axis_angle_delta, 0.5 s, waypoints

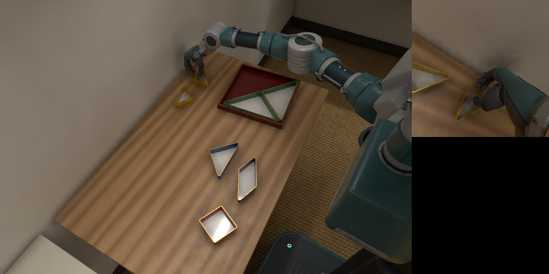R 763 -319 38, -7 0 -100, 100 1 -7, 20, tips 15 30 125, 24 65 125, 6 64 125, -10 40 66, -21 39 60. Camera 167 436 908, 35 -47 -81, -83 -56 -3

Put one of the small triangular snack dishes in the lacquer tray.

position: -0.1 -0.1 -1.7; rotation: -0.68 0.12 0.72 0.7; gripper: 1.9; thumb: 0.0 0.0 0.0; index: 0.0 0.0 0.0; middle: 0.0 0.0 0.0; ring: 0.0 0.0 -0.1; little: 0.0 0.0 0.0
